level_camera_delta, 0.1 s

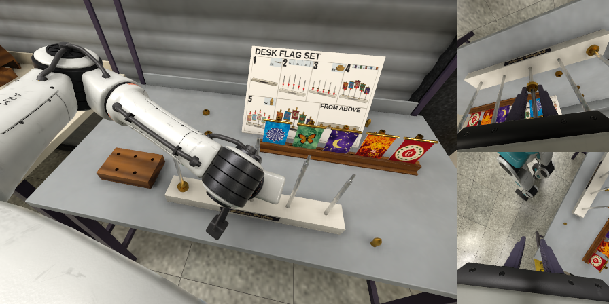R 425 220 -23, 0 100 0, -8 0 100, 38. L 61 427 293, 21 82 54, -93 0 38, 29. Base. Head 25 48. Camera 559, 0 74 67, 100 0 0

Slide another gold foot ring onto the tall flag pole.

L500506500500500500471 B500500500 E499500
